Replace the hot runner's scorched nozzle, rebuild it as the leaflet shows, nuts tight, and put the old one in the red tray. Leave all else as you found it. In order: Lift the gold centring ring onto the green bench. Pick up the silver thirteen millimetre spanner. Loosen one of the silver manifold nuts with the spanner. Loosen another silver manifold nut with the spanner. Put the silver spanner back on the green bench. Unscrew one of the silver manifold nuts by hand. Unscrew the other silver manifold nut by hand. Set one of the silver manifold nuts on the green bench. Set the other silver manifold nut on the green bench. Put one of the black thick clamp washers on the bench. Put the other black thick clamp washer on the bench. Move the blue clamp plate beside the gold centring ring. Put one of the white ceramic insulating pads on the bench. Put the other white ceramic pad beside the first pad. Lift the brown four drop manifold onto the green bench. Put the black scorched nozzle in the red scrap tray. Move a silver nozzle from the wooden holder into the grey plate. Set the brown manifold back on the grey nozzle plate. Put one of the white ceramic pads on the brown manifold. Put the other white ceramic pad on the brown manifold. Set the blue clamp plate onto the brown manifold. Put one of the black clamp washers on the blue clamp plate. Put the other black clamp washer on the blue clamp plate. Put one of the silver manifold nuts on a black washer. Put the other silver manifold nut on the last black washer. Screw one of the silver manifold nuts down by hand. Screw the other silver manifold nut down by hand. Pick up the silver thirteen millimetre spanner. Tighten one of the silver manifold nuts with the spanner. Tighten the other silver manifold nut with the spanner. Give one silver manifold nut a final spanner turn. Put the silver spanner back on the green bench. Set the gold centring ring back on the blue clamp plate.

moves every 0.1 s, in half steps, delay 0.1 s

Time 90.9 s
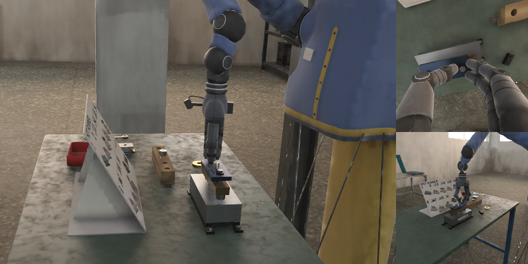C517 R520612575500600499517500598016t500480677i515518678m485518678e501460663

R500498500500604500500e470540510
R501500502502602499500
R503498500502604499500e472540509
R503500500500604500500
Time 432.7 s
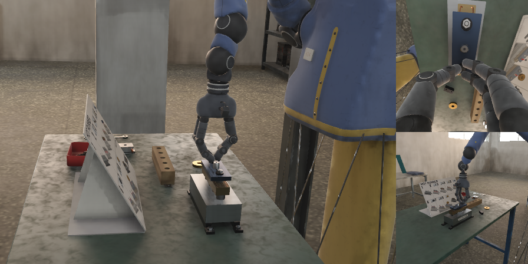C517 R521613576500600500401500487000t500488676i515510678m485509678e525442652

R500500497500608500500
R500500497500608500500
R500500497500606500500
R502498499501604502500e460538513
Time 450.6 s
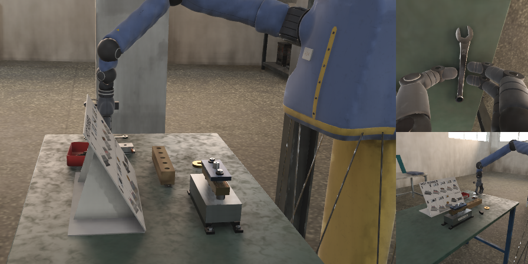C517 R420651718498600507475493597016t500480658i515518660m485519660e480504782

Rt500503500i500495500m500495500
Rt500503500i500495500m500495500
Rt500503500i500499500m500495500
Rt500498500i500501500m500495500
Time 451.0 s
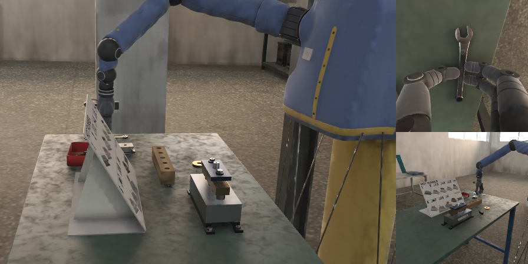C517 R420651718498600507475493597007t500484659i515514660m485514660e480504782

Rt500501499i500498499m500499499
Rt500502498i500497498m500498498
Rt500503498
Rt500503499i500497499
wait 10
R504494499
R504488499e499516506
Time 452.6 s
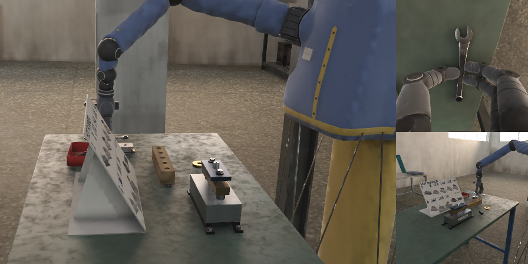C517 R420651718498600507475492597006t500484658i515513660m485512660e480504782

R502482499e502518513
R502478499t500504498i500496498m500497499e502518513
R502476499e502514509
R502480499e502514509
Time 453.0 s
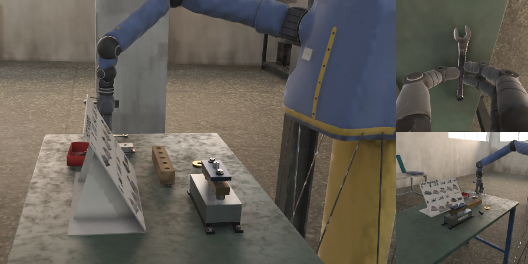C517 R420648718498600507475492597006t500484659i515512660m485512660e481506785

R503488500e498512501
hold
hold
hold
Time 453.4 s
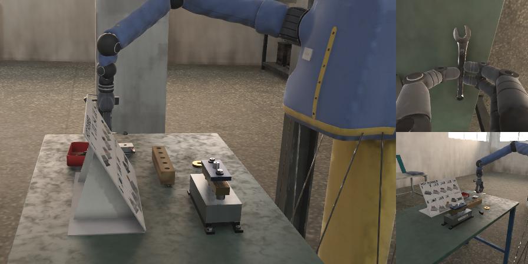C517 R420646718498600507475492597006t500484659i515512660m485512660e481507787

hold
hold
hold
R504496499
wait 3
R508492491e496508495
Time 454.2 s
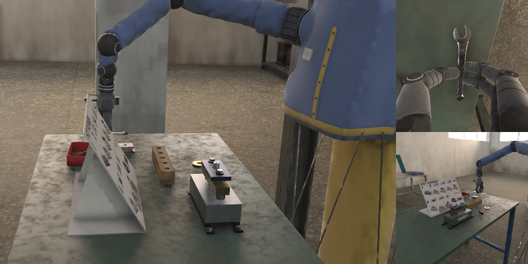C517 R421646718498600507475492597006t500484659i515512660m485512660e482507787

R518488481501498502500e496518498
R533484465501492502500e497524502
R547480449500484500500e495510494
R558472434500478500500e492492479
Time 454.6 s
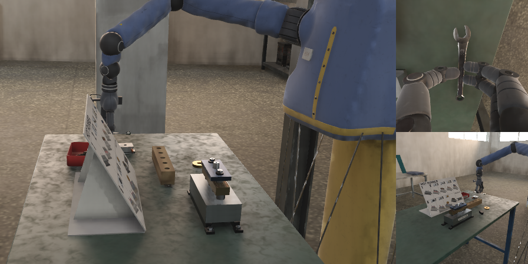C517 R425644713497600508471492595006t500484659i515512660m485512660e481509787

R566468422500474500500e489484468
R573466417499474498500e488482464
R573468417499474498500
R574468419499474498500
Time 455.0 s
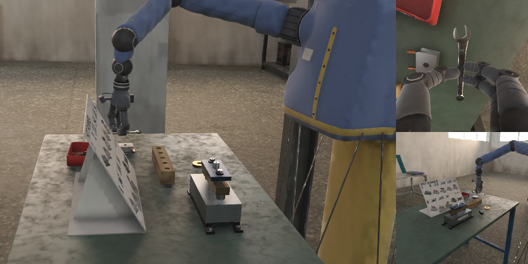C517 R437639699496600507456492590006t500484659i515512660m485512660e480506782

R574468416500474497500
R574470416500474497500e483480445
R573470415499474498500e485476441
R574468416499474498500
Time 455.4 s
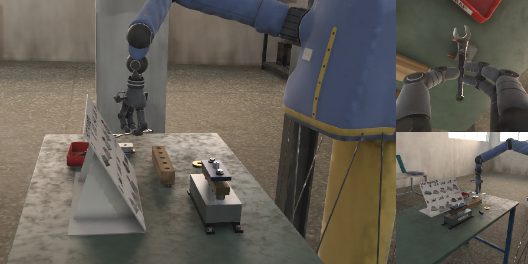C517 R452633681495600506440492580006t500484659i515512660m485512660e476501772

R574468416499474498500e489466433
R574470416500476500500e489464423
R574470416500476500500e491470422
R576470415500474497500e492478423
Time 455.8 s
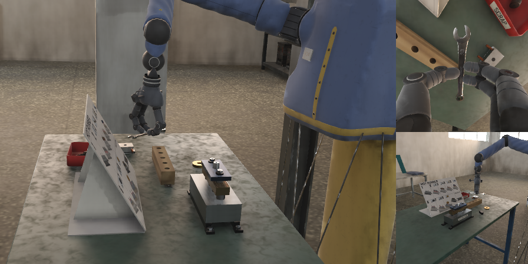C517 R468626661494600505425492566006t500484659i515512660m485512660e474494756

R574470416500474497500e494482422
R574470416499474498500e496482422
R576472415499476498500e498482418
R574472416499476498500e502484416
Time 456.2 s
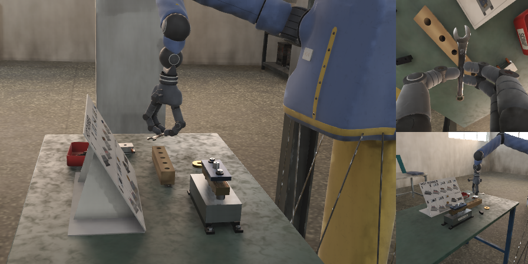C517 R483620644494600504414493550006t500484659i515512660m485512660e472488738

R578472414499474498500e505484411
R576474415499474498500e509482413
R576476415499476498500
R576476415500476500500
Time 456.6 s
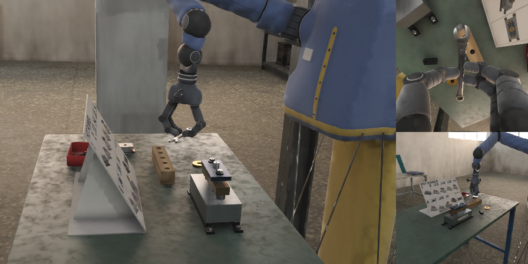C517 R498615626494600502406493533006t500484659i515512660m485512660e473483719

R574478416500476500500
R574482416499476498500
R571488421499478498500
R559500435e517502427
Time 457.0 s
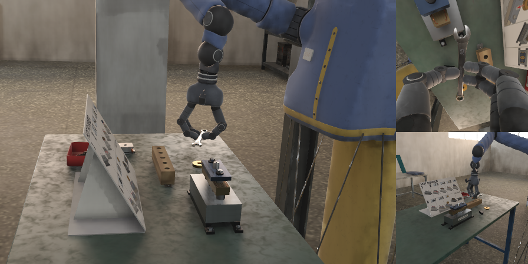C517 R513612608494600501402494517006t500484659i515512660m485512660e477481698

R544510452500494500500
R523516475
R508514491
R502508499
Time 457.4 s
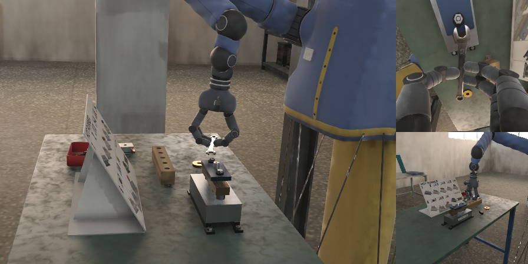C517 R520614599494600502401493512006t500484659i515512660m485512660e480481685

hold
R503498500
hold
hold
hold
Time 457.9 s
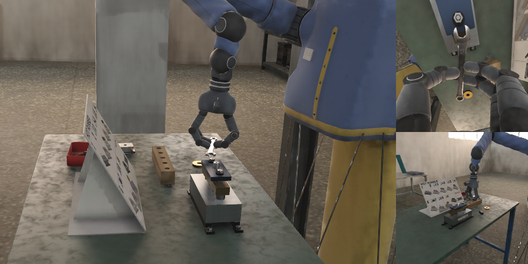C517 R520615600494600501401494513006t500484659i515512660m485512660e480482684

R502498499
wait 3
R504500495
R506500491499500498500
R506500491
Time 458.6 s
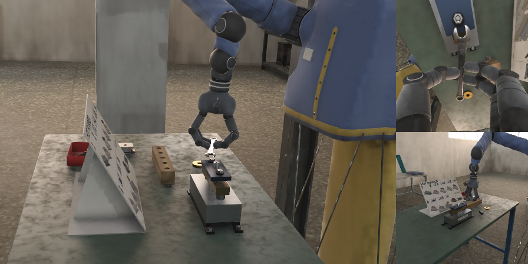C517 R520616599494600501401494513006t500484659i515512660m485512660e480483684

R504498492
R504500495
R503502498
R500502497
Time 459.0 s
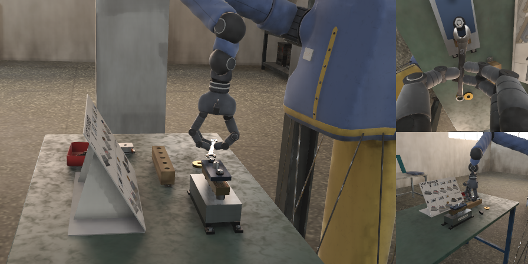C517 R521616598495600501401495513006t500484659i515512660m485512660e480484684

R496500495
R490498497501488502500
R485496496501476502500
R482496496498470501500
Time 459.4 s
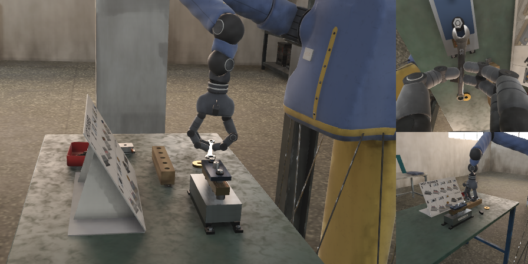C517 R519616598494600501400494507006t500484659i515512660m485513661e480484683

R481498494498470501500
R481498494500470500500
R484498492500474500500
R494498492500484500500
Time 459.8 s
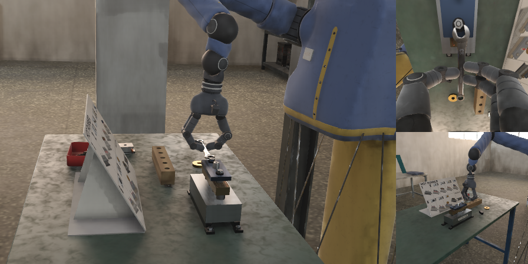C517 R514616596494600499401494485006t500484659i515512660m485513661e480483685

R504498492
hold
hold
hold
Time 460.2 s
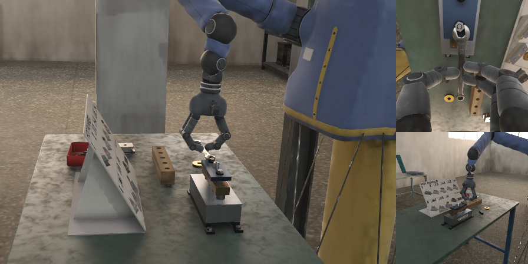C517 R514616595494600499402494480006t500484659i515512660m485512661e480483685

R507496492t500505497m500496497
R510498487500500503500t500509495i500494497m500493496
R509498488t500512493i500491495m500490494
R506498495501504502500
R513496500500516500500
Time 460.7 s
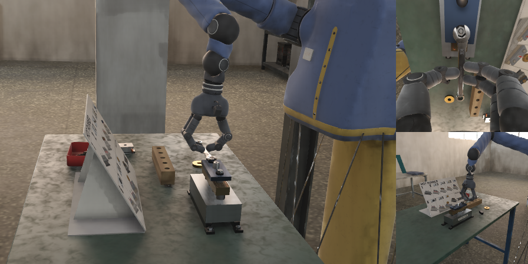C517 R515617594493600499402493480006t500484659i515512660m485512660e481482683

R522498503500532500500e501504492
R528498504500540500500
R528498501500540500500
R529498498500540500500
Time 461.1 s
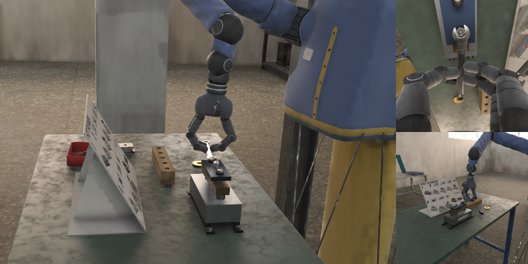C517 R518616594493600500400493499006t500484659i515512660m485512660e481483681

R528498497500540500500
R528498494500540500500
R527498492500540500500
R527498489500540500500
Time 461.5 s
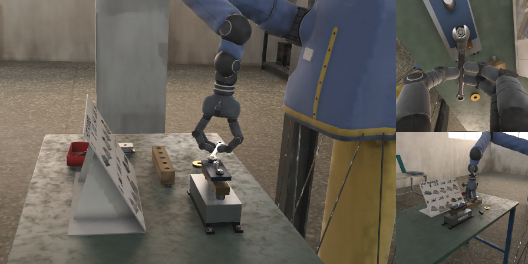C517 R523616594493600501403493524006t500484659i515512660m485512660e481485678

R527498489500540500500e507506480
R526498488500540500500e521480472
R524498485500540500500e524472472
R524496482500542500500e515490476
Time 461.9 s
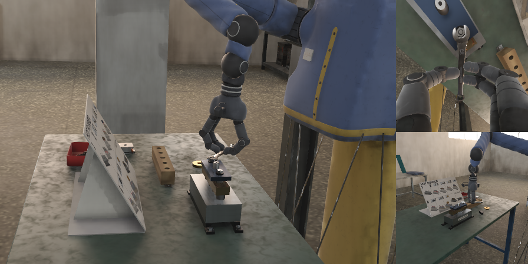C517 R529617592494600503416493554006t500484659i515512660m485512660e484485673

R521496482500540500500e506510481
R520498483500540500500e503516480
R520498480500540500500e501518482
R518498477500540500500e501518482
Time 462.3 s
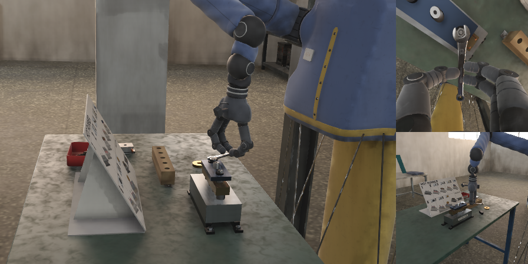C517 R533616589495600505435493576006t500484659i515512660m485512660e486484667

R516498478500540500500e502518483
R515498476500540500500e508504481
R513498475500540500500e519482478
R511496474500540500500e517482480
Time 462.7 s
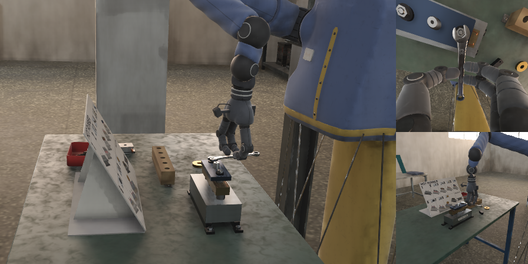C517 R537617585497600507460493591006t500484659i515512660m485512660e488487663

R508498474500540500500e508504484
R507498472500540500500e500518487
R505498474498540501500e499522488
R502498473498540501500e497520490
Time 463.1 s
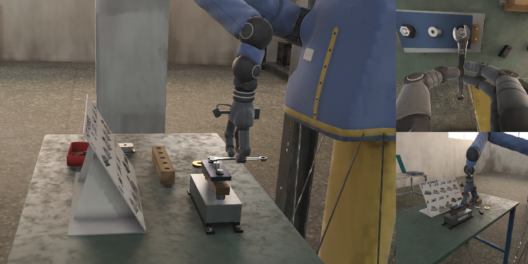C517 R539616579499600507488493599006t500484659i515512660m485512660e490486659

R499498473500540500500e497522490
R498498474500540500500e498520491
R497498472498540501500e500514493
R495498474498540501500e510490490
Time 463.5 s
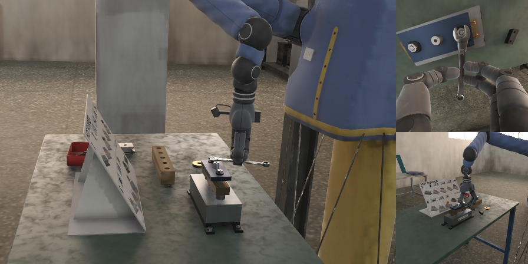C517 R539616574501600507518493598006t500484659i515512660m485512660e490489656

R493498475500540500500e511482492
R492496476500540500500e505498494
R490498477500536500500e498512497
R493498488500524500500e494514499
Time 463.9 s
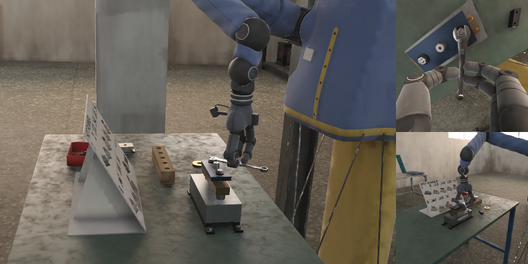C517 R537616568503600507545493589006t500484659i515512660m485512660e492488654

hold
R500498500
hold
R501498502498498501500t500511493i500492496m500491495
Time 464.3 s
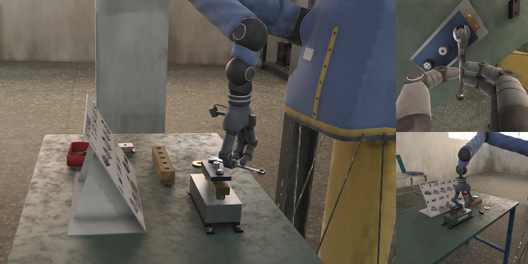C517 R537616567504600506555493583006t500484659i515512660m485512660e492489653

R502498503498494501500t500509494i500493496m500493496
R502498506500490500500t500507495i500494497m500494497
Rt500506496i500495498
Ri500496498m500495498
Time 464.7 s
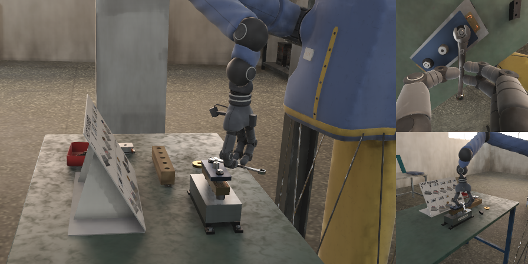C517 R537616567504600506552493585006t500484659i515512660m485512660e492489654

Rt500505497m500496498
hold
Ri500497498
Rt500504497
hold
Rm500497498
hold
hold
Ri500497499
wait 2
R503498500
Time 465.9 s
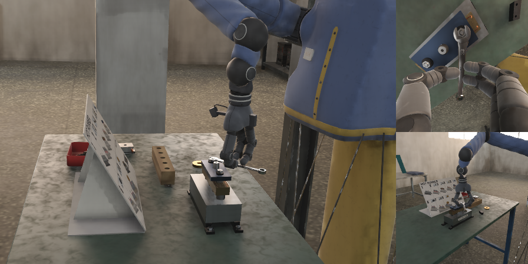C517 R537616567504600506551493586006t500484659i515512660m485512660e492489654

R512496499
R520496497
R529496495
R529498495
R518498497
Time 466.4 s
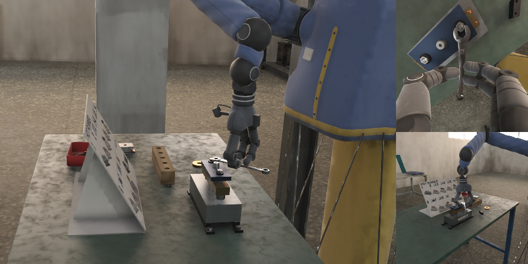C517 R539616567504600506551493586006t500484659i515512660m485513660e493489652

hold
hold
hold
R503488500
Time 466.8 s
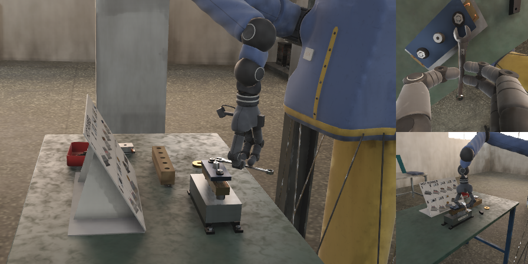C517 R542616566504600506551493586006t500484659i515512661m485513660e494489651

R503476500500496500500
R504458502500478500500
R504448505500458500500
R503454508500438500500
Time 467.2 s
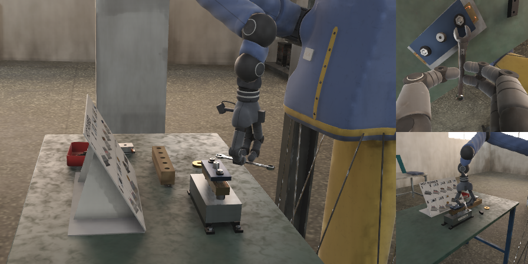C517 R542612566503600506545493589006t500484659i515512661m485513660e494486652

R502470509500424500500e526446501
R502486509500418500500
R503494510500418500500
R504506509500420500500
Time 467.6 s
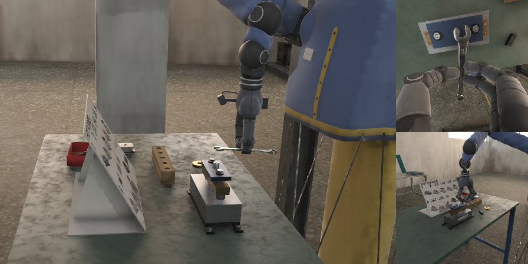C517 R542605568500600507495493600006t500484658i515512661m485513660e499474652

R503516510498422501500
R503532508498440501500
R502542506500460500500
R502538503500482500500
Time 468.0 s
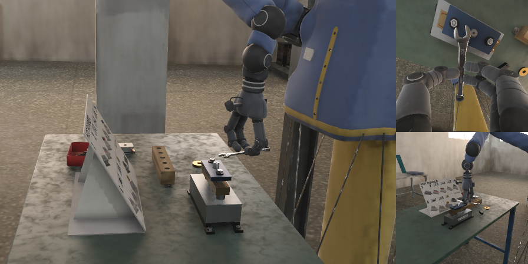C517 R542609570496600505445494583006t500484658i515512661m485513660e502471651

R501524502500494500500
R503508500
hold
hold
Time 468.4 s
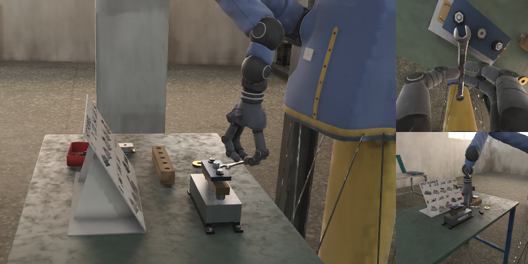C517 R542615571496600505438494578006t500484658i515512661m485513660e502474650

R503498500
R502498499
R498500497498498501500
R496500495498496501500
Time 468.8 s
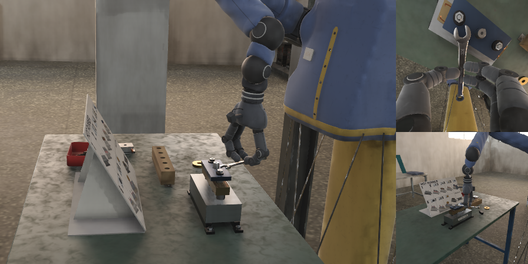C517 R542615570496600505438494578006t500484658i515512661m485513660e502474650

R494498495
R496498495t500503498i500496497
R499500496
R503504498
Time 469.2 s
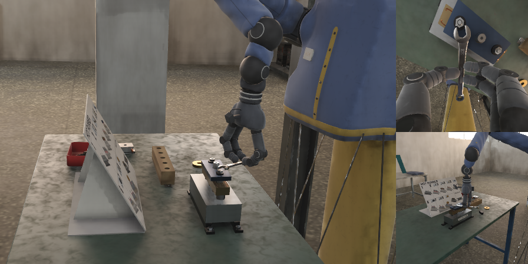C517 R541616569496600504437494577006t500484658i515512660m485513660e502474650

R503502498
R506500495
R510498490501510502500
R516498485500522500500e508510484
